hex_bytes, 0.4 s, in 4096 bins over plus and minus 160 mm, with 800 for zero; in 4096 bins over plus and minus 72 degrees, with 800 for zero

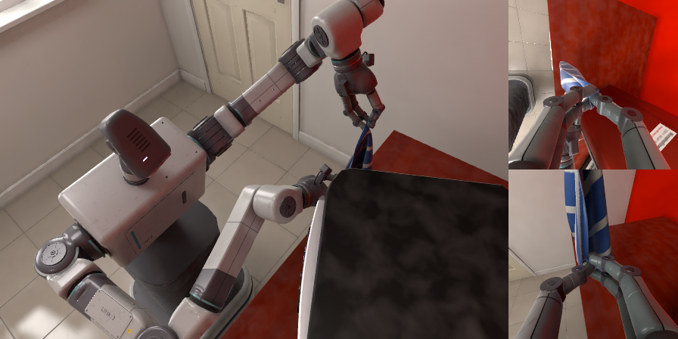R 158 773 556, 73 44 53, 58 0 -81, 0, tips 0 -6 146, 12 2 147, -12 2 147. L 206 612 604, 36 90 -22, 69 -42 -59, 0, tips 0 4 146, 12 -5 147, -12 -6 148. Camera 1868, -7 78 62, 100 9 0

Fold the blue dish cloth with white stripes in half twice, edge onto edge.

800800800800800800AD080060A86D8009C884D8009C9853800800800800800800FFF800800800800800800800800800
